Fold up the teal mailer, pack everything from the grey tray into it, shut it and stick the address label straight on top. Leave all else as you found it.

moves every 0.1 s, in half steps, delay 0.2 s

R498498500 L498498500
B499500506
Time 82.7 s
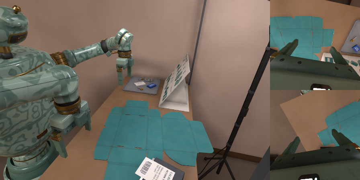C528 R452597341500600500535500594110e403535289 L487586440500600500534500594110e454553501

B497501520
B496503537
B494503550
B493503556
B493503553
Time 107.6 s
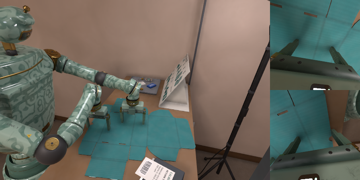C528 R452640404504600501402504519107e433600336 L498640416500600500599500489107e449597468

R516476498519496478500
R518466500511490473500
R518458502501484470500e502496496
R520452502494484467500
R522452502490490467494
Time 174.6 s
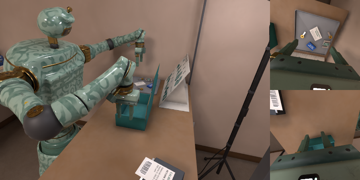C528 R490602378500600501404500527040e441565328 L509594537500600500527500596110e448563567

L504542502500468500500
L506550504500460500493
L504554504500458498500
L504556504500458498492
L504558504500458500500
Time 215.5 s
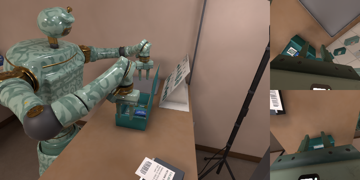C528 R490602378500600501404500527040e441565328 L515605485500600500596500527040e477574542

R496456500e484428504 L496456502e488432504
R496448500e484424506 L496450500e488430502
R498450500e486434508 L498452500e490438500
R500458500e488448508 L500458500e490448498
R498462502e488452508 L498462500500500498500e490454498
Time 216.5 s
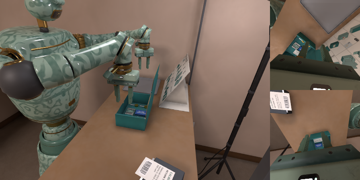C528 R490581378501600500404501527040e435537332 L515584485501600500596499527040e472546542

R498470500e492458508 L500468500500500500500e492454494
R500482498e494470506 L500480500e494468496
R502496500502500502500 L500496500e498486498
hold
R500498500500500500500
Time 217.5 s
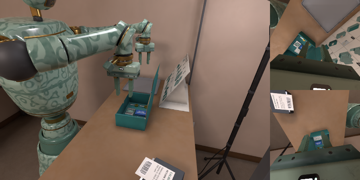C528 R490574378500600501404500527040e433526334 L515578485500600500596500526040e470534541

R557516522522500497500 L553504462478534505500
R557516524524500497500 L559504454472540505500
R557514524524500497500 L560508450470542505500
R557512524522500497500 L555508456472538503500
R555512526524500497500 L545506465476532503500
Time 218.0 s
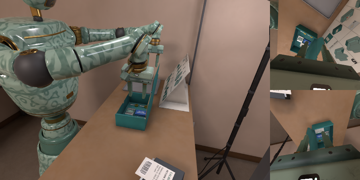C528 R504579384501598520404496526044e438533341 L528579476492598481600508498045e475539531

R545508525520500497500 L529504475484522500503
R524504513 L514502486
R504498504502502498500 L502498498500502498496
hold
L498498500500500500500
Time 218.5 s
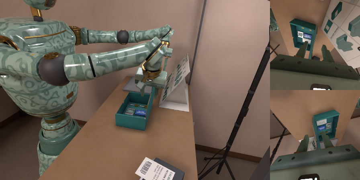C528 R515581389501594535403492525044e445538352 L537581469484594469597508475048e480541515

L500500500
hold
hold
R502518506500502500500 L494518492
R506538512500502502500 L492538484
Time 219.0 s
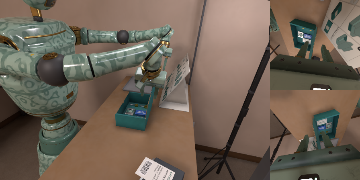C528 R515581389502594535404493526044e444538352 L537581469484594469596508475044e480541515

R506542514500502502500 L494540486
R502534514 L494532488
R500532512 L492526488
R500528512500500500460 L494524490500500500460
R500516508500500500460 L498516496500500500460
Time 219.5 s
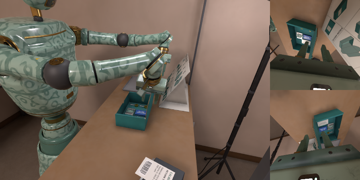C528 R516591392502594535404491527044e445542355 L535590466484594469596508475044e480546515

R500504502500500500474 L498506500500500500468
L498498500
R500498500500502498500 L500498500500496500500
R498498500500512498500 L496498500500488500500
R494498502498524500500 L492498502502476498500
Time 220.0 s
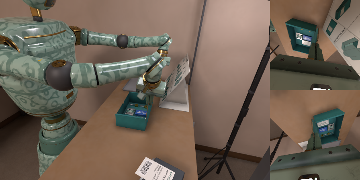C528 R516594394501594535404491527002e446544357 L535593465483594469597509475002e480548514

R490498504498538500500 L486498502502462498500
R486500506496548500500e481488457 L484496502504454498500
R484498508496552500500 L482498501504450498500
R484498508496550500500 L482498501502448498500
R486498510496550500500 L482498501502448498500
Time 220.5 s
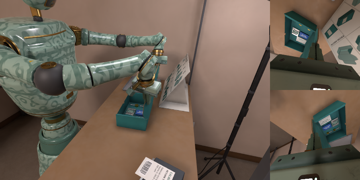C528 R514593395513594530418493556002e443543348 L532592465496595468599507508002e477549524

R486498510496550500500 L482500501502450498500
R488498512496550500500 L482500497502450498500
R490498512496552500500 L480500495502450498500
R490500512496552498500 L480502495502450498500
R488500512496550496500 L482502495500450496500
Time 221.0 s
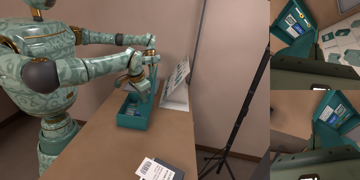C528 R511593398527595517454497589002e440539343 L527592464515595472584503555002e473549534

R488500514498550496500 L482502493500448496500
R490500514498550496500 L484502491500448496500
R491502516498550496500 L486502488498448494500
R492502514500550494500 L486504486498450494500
R492502514500550494500 L488504486496450494500
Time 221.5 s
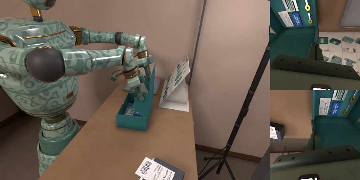C528 R508594402536593499500501600002e442532347 L523593462532593483548500588002e473546536

R490502514500546490500 L486506488494454492500
R476508515495528478500e505476520 L474512499491474478500
R460514513491506464500 L460520507491494464500
R454520513489498460500 L454524511491502460500e473528543
R458526513487496460500 L458528511491504460500
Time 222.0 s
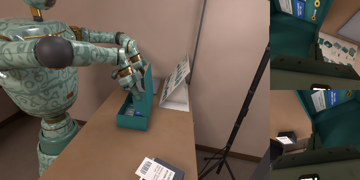C528 R503596406552584482536498593002e445526354 L516595460554584491514502599002e472548536

R464530511487496460500e513532524 L464532511491504460500
R466532511487496460500e513566520 L468536511491504460500
R468536509485496458500e508596514 L468538511493504458500
R470540507485496460500e496618508 L470540509493504458500
R472540505487498458500e482632507 L472542505493504458500
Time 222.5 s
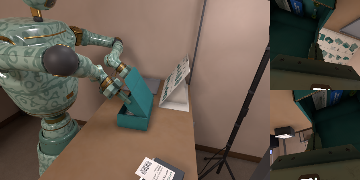C528 R494603408579557477531496595002e447533358 L507602463580557482518504598002e465557544

R474538507487498460500e472630507 L474542503493504460500
R482530505487498466500e468606505 L478536503495502468500
R488524502489498474500e472576505 L484530502497502476500
R494512502494500486500 L490518500500502488500
hold
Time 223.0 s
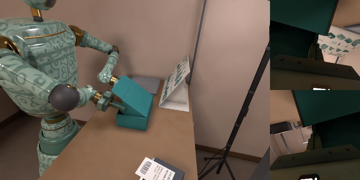C528 R488613410594523474527496596002e442566359 L501612465595522478522504597002e458572544

hold
hold
R500498500498500500515 L498504498502502502515
R500498500498500500514 L498504498502502502514
hold
hold
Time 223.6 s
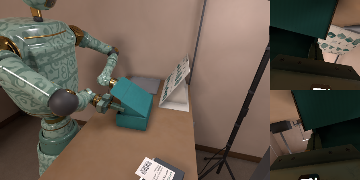C528 R487614410595519474527496596007e440570360 L500613465595519477523503597013e457574543

R498500500 L498500502
R486496502e486518492 L486496504
R470492505e474538485 L472494509
R456490507e461552483 L458494515
R450492504504498500505e453556477 L455492523500500502507
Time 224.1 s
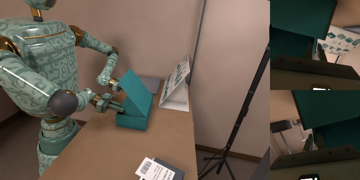C528 R486613410595519474527497596016e439572359 L499613465595519476523503597016e457574544

R457486481520494511500e456522443 L477480543500502516500
R471482459539490523505e461480407 L504474560503504534512
R487478454549488526500e459454391 L522478551505506542500
R497476460551486528504e451446393 L527490531503506542509
R503478474551486528500e445448406 L526498515503506542500
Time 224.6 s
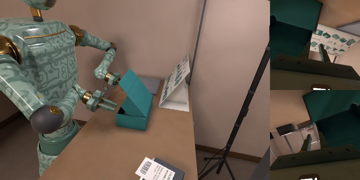C528 R475610407593532482524484596026e427579346 L492609475591532475524505597030e452565555

R508482486551486528504e450442422 L522504505503508542508
R512482492549484528500e458432433 L522506501503508542500
R514482492551484528504e456432441 L524506501503506542508
R518482491551486528500e458438451 L524508499503506542500
R520480491551486530503 L524508497505506542508
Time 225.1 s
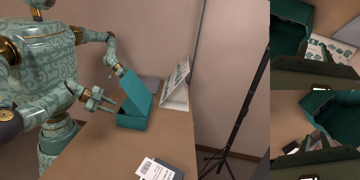C528 R476605400581557515522447582034e414563322 L499609479570566471528512595047e450549562

R518478491551486530500 L526508499505506542500
R516476494549486526504 L524506499503506540509
R512480498537490521500 L516502500501506532500
R508484500524494513500 L508500500501504520500
R504490500518494509500e510460502 L506502500502502514500
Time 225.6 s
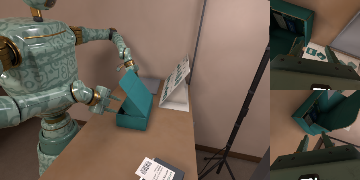C528 R481599398559559556532420551045e406546313 L507611479535589471527520594072e458541557

R500492502516494509500e520446507 L506502500502502514500
R504492500514496510500e518454507 L508502500502502512500
R506494498514498510504e500502500 L508502502500502512508
R504490502520496511500 L510502500501502518500
R502484504529492517500 L514502498503504524500
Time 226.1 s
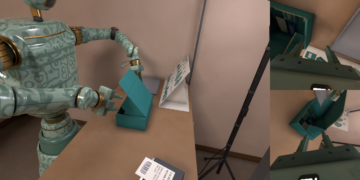C528 R482597398551554567538416539045e409537314 L510612479523593472526522594072e461541554

R504480504535488519497 L518502497503504528504
R504478510543488523500e488584512 L518500499503504528500
R504474516549486526500e497590524 L514500502503504524500
R502472516551486526500e503588534 L508500502502502514500
R502472516553486528500e507586540
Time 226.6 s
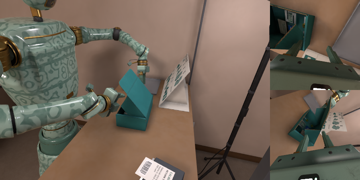C528 R484592399537540584550416519046e405555314 L514612479500596473524527593084e467540546

R503474518553486530500e512586550
R505474518551486528500e508594566 L500498500500500500500
R502476514543488525500e504588570 L500498500
R500484510533490519500e502570562
R500490506518494511500e501542540
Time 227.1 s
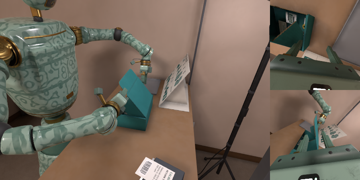C528 R485585403519502598571430488046e406579326 L515612479494596474523527593084e469540543

Re500516516
R500498502502500502500
hold
hold
hold
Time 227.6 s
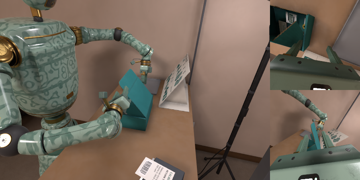C528 R485582404515488598578440481046e407589335 L515612479494596474523527593084e469540543

R495504518498500490500e496512514 L498512494
R491508532496500484500e497526528 L496526490
R493506534498500490500e497528532 L494540486
R497500532e501524530 L494544484
R501498528e503520530 L494534490
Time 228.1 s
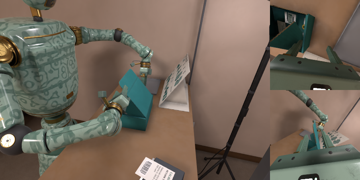C528 R484584409514489598574435482046e406592338 L514616477493596474523527593084e470542542

R501496526500500500460e503518530 L496524496
R500498516500500500460 L498518498
R498500506500500498460 L500514500
R494504500498500488487 L500510502500500500500
R490510502493500474500 L500510502
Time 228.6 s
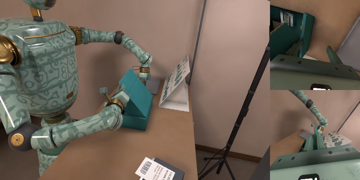C528 R484583415514489598573434482003e407597346 L514624475493596473523528593084e471546539

R484516502489500460500
R480522503486500450500
R482524503486500446500
R486526500486500446500
R490528500486500444500
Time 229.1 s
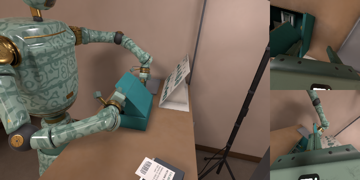C528 R481588416511493599548413488002e405599348 L514624475493596471523529593084e471546539

R490528500484500444500
R494528500484500446500
R498528502486500446500
R500530502486500446500
R502532502484500446500e495514526
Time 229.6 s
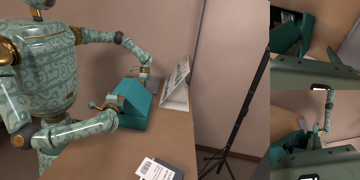C528 R478595417509500600498400500002e402603352 L514624475493596471523529593084e471546539

R504532502484500448500
R506532502486502448500
R510530500486502448500
R514528498486502446500
R516526497486502448500
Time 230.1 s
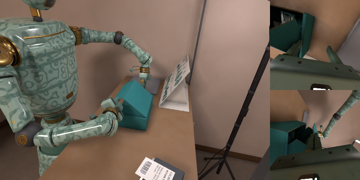C528 R478603417511508599449415512002e401606358 L514624475493596472523529593084e471546539

R520524497486504448500
R520522497486504448500
R520522497488504450500e499508532
R512524500491504464500e495508530
R504526502495504478500
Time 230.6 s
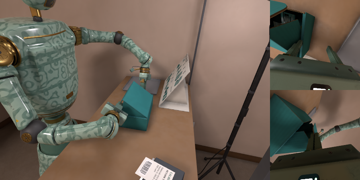C528 R482609416516514598414454521002e401607363 L514624475493596472523529593084e471546539

R502524504496502484500
R504520504498502486500
R502520504498502486500
R502520506498504488500 L498504502504502500484
R500520506496504492500 L498480506
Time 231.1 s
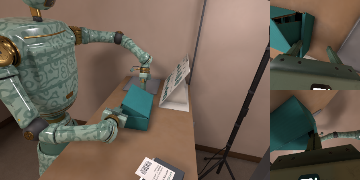C528 R482615416519514597406473522002e400609368 L514624475494596472523529593084e471546539

R500520504496502496500 L498454508504500500462
L494426492508498494500
L481418473514498486474
L464434447521498475500e513442480
L452456425525498469487
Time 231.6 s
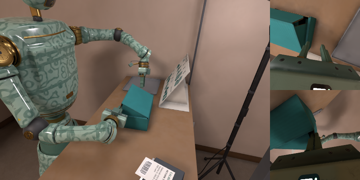C528 R482615416521513597405477523003e399609369 L512612474498597476523524594023e470541541

L449472410523498473500
L453488405515498482500
L467504407508498492500
L481516417
L490520444500500500500
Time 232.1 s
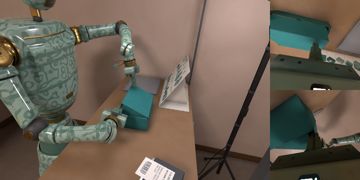C528 R482615416521513597405477523003e399610369 L499603452520598494524501597000e477528526

R500520506 L495518470
L496516484
hold
hold
hold
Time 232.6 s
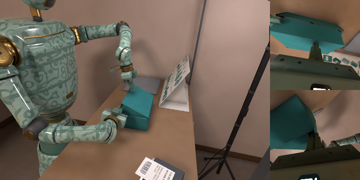C528 R482615416521513597405477523003e399610369 L497605442522597496524499597000e481528512

R500516506 L498510496
R502512504 L500506496
R506510504 L504504496
R508508502 L506502498
R510508502 L508502500
R510510502 L510504502
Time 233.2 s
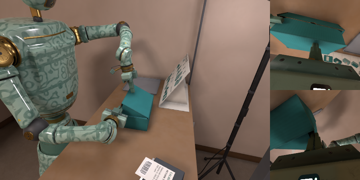C528 R482615416521513597405477523003e399610369 L498605441521598495524499597000e481529512

R506512502 L506506502
R504514502 L504508502
R504516502 L504510502
R504520502 L504512502
hold
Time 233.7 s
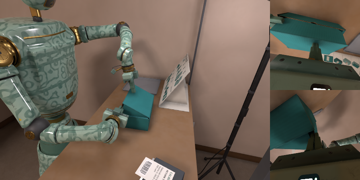C528 R483615416520513597405477523003e401609369 L499605441521598495524500597000e481529512

R502502502
hold
hold
R498498500498500502514 L500502502
R498496498500500504508 L500504502
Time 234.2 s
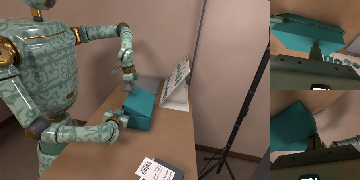C528 R484617416521514597405478524002e401609370 L499606441521598495524500597000e481530512

R496496488
R493494472500500502500
R490488446500500504500
R488482426498502504504 L498502500
R482472435480512497500e467498459 L496510502
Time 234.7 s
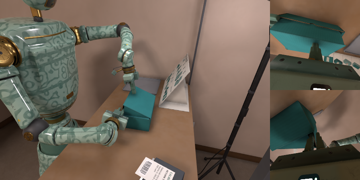C528 R483616412521515597406476524010e400609367 L499607441520598495524500597000e481530512

R477464455462520489505e449506472 L492520502
R479462459454524485500e451504472 L488534504500498500500
R485466456453524483503e461500473 L486546504
R495476454453524483500e473496477 L492544502
R504486450453524483503e484496485 L496536502
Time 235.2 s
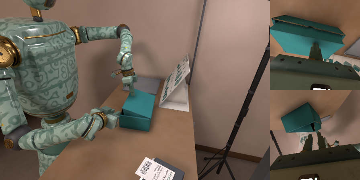C528 R478607396537539584410492543021e390609357 L498612442520598495523500597000e481532512

R512494450453524483500e492500494 L498522502
R519498451454524485500e496502504 L498514502
R522502451454524485500e498504512
R524504447451524484505e499506516 L498498500
R524504443451526484500e499508518 L500478500
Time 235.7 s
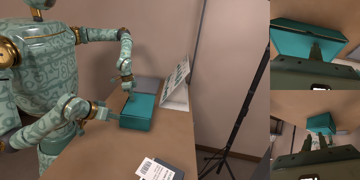C528 R481604382561562549424529558024e386608353 L497619442520598495523500597000e481537511

R526500443454526485500e501508520 L502458500
R526498443454524485500e503506518 L510452506502508502500
R524496443451524484505 L518460513502518504514
R524498443451526484500 L525474517504526504507
R524498445451526484500 L527486519504530506500
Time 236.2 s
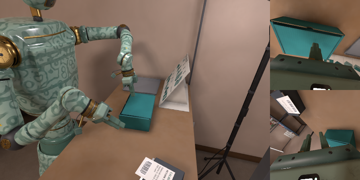C528 R488604366577563503445565553034e386610358 L498611443519598495527499596000e481533513

R520498447451526484500 L527496521504534506500
R516500449454524485504 L529500523506534506505
R516512451460520487500 L531500523506534506500
R515528456466518489500 L531500523504534506500
R507550472480510493500 L533500525506536506500
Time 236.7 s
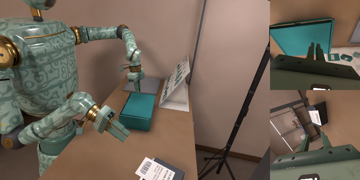C528 R493603351581543460466590528038e385611359 L506608449512599495555498583008e480534518

R500560492494502498500 L533500525506536506503
R498540498 L533500523504534506500
R498514500 L535500525504534504500
L535500525506534504500
L531498523506534506503
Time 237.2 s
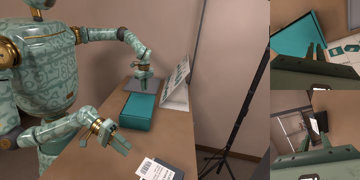C528 R495614345580534450472594518038e382611358 L516608455505600496580499560011e480537519

L527498519504528504500
L518500515504520502500
L510498510
L502498502500502500500
hold
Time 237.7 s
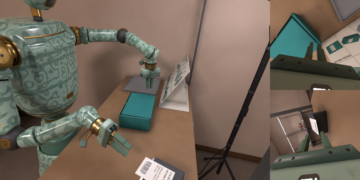C528 R495614345580534450472594518038e382611358 L523609461500600500593500538014e480539517

hold
R510512494498500498503
R524526485498500496496
R533532477498500496500
R537530473498500496500
R535522475
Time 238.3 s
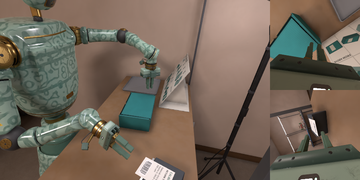C528 R497617344580532450473595518035e383610358 L523608461500600500593500538014e480539517

R531510479
R525502483
R518502487
R508502494
R502498500
